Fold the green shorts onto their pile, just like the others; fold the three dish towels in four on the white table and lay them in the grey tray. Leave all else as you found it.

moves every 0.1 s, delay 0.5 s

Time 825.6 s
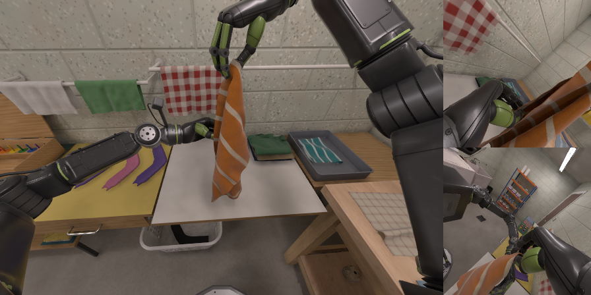C540 R506520335477597493408476469000t514545621i522555625m504556624r488552622l473554609e575525304 L505567344593517468467500406007t515464624i521442625m504442625r488443622l472441609e393571290 E500540

hold
hold
hold
hold
hold
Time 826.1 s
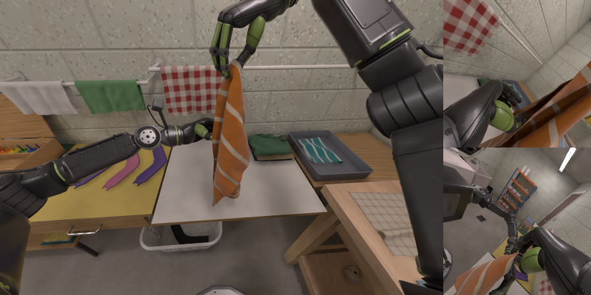C540 R506520335477597493408476469000t514545621i522555625m504556624r488552622l473554609e575525304 L505567344594517471470500405026t515473624i521433625m504433625r487433622l473430609e392569290 E500540

hold
hold
hold
hold
hold
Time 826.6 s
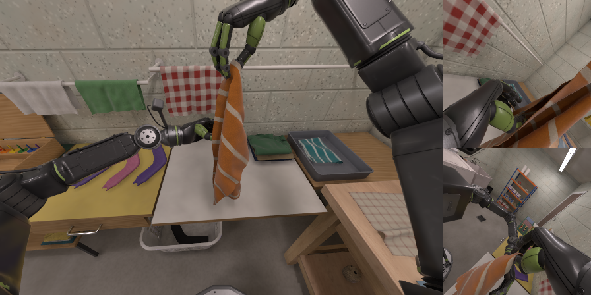C540 R506520335477597493408476469000t514545621i522555625m504556624r488552622l473554609e575525304 L505567344594517471470500405026t515474624i521433625m504433625r487432622l473430609e392569290 E500540

hold
hold
hold
hold
hold
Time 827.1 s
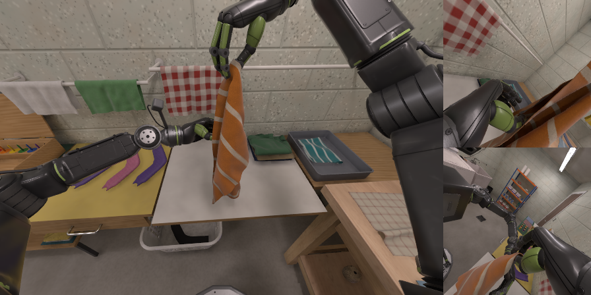C540 R506520335477597493408476469000t514545621i522555625m504556624r488552622l473554609e575525304 L505567344594517471470500405026t515474624i521433625m504433625r487432622l473430609e392569290 E500540

hold
hold
hold
hold
hold
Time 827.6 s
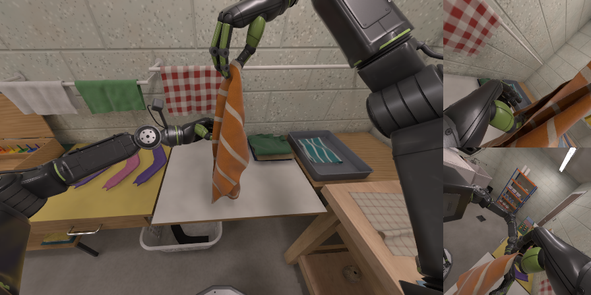C540 R506520335477597493408476469000t514545621i522555625m504556624r488552622l473554609e575525304 L505567344594517471470500405026t515474624i521433625m504433625r487432622l473430609e392569290 E500540

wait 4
L502498498
L504498499
L506499499
L506499500
L506499500
L506499499
L505499499
L504499499
L503499499
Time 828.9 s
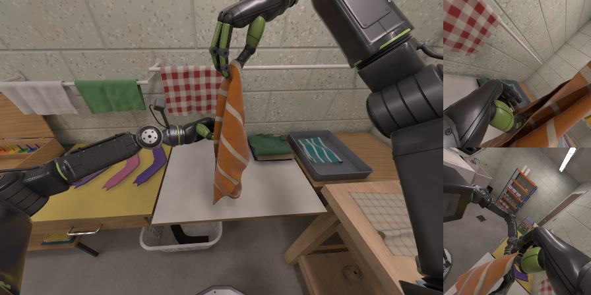C540 R506520335477597493408476469000t514545621i522555625m504556624r488552622l473554609e575525304 L506567344594517471470500405026t515474624i521433625m504433625r487432622l473430609e392569291 E500540

hold
hold
hold
hold
hold
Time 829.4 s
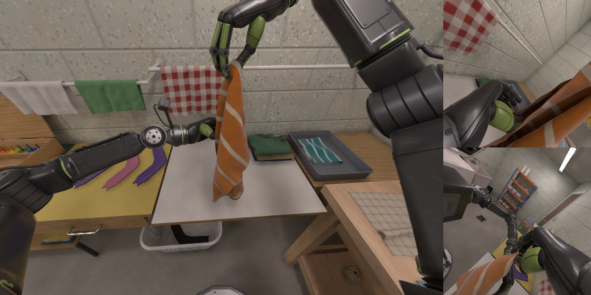C540 R506520335477597493408476469000t514545621i522555625m504556624r488552622l473554609e575525304 L509567345594517471470500405026t515474624i521433625m504433625r487432622l473430609e394568292 E500540

hold
hold
hold
hold
hold
hold
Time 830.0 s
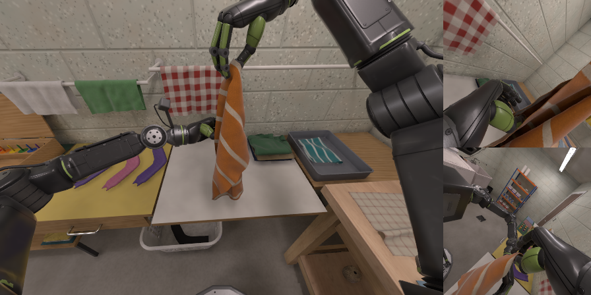C540 R506520335477597493408476469000t514545621i522555625m504556624r488552622l473554609e575525304 L509567345594517471470500405026t515474624i521433625m504433625r487432622l473430609e394568292 E500540

hold
hold
hold
hold
hold
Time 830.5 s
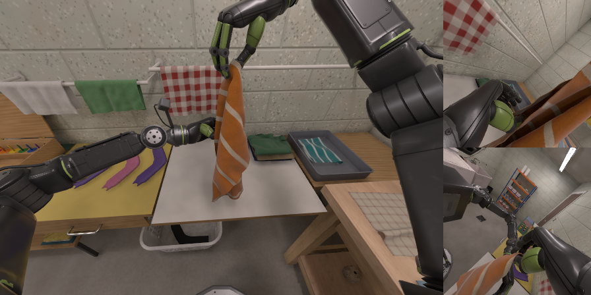C540 R506520335477597493408476469000t514545621i522555625m504556624r488552622l473554609e575525304 L509567345594517471470500405026t515474624i521433625m504433625r487432622l473430609e394568292 E500540

hold
hold
hold
hold
hold
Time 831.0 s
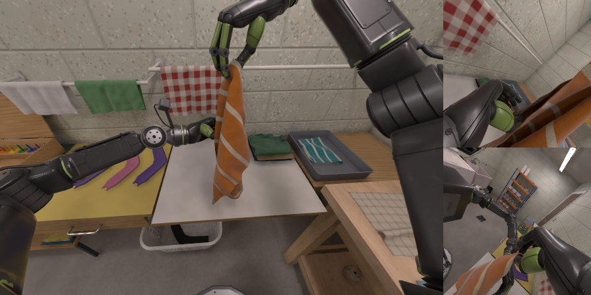C540 R506520335477597493408476469000t514545621i522555625m504556624r488552622l473554609e575525304 L509567345594517471470500405026t515474624i521433625m504433625r487432622l473430609e394568292 E500540

hold
hold
hold
hold
hold
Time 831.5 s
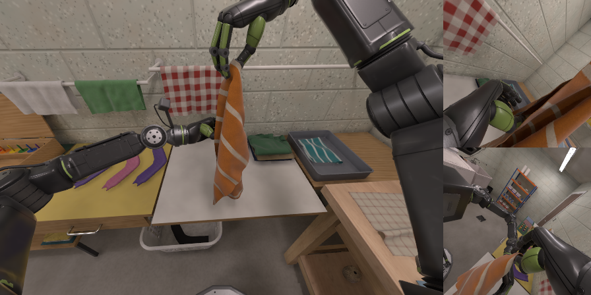C540 R506520335477597493408476469000t514545621i522555625m504556624r488552622l473554609e575525304 L509567345594517471470500405026t515474624i521433625m504433625r487432622l473430609e394568292 E500540

hold
L501499498t500497500i500503500m500503500r500503500l500504500
L500499497t500495499i500502499m500501499r500506500l500506500
L500499496t500496500i500504500m500505500r500504500l500504500
L500499496t500496500i500504500m500505500r500505500l500506500
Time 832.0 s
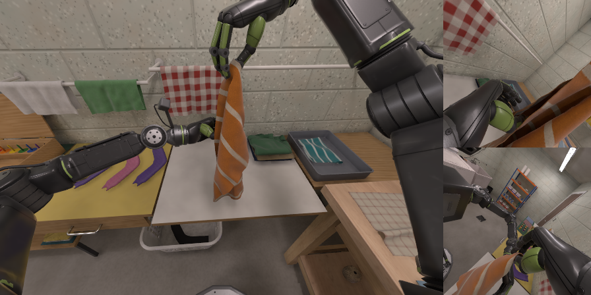C540 R506520335477597493408476469000t514545621i522555625m504556624r488552622l473554609e575525304 L509567345594517471470500405026t515474624i521433625m504433625r487432622l473430609e394568292 E500540

L500498497r500505500l500505500
L500498497t500497500i500504500m500505500r500505500l500506500
L500499497t500497500i500504500m500505500r500505500l500506500
L500499497t500496500i500504500m500505500r500505500l500506500
L501499497i500504500m500505500r500505500l500506500
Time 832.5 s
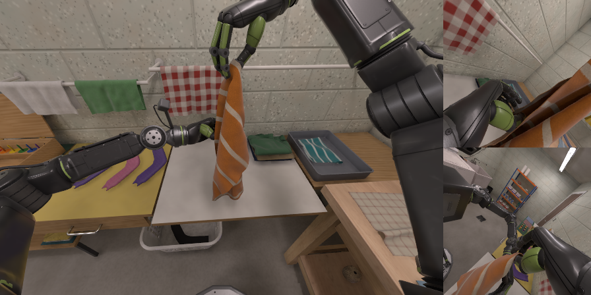C540 R506520335477597493408476469000t514545621i522555625m504556624r488552622l473554609e575525304 L509567344594517471470500405019t515470624i521436625m504436625r488437622l473435609e394568292 E500540

Lt500496500i500504500m500505500r500505500l500506500
Lt500496500i500505500m500505500r500505500l500506500
Lt500496500i500505500m500505500r500505500
Lt499496500i500505500m500505500r500504500
Lt499495500i500505499m500504500
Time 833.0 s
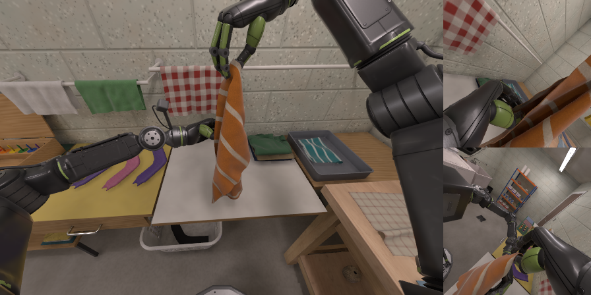C540 R506520335477597493408476469000t514545621i522555625m504556624r488552622l473554609e575525304 L508567343594517471470500405007t515465624i521443625m504444625r487445622l472445610e393568291 E500540

Lt500494500i500506498
Li500504499
Lt501488496i499508498m501505498
Lt502480492i498512495m501507496
Lt503476489i498515494m501508495
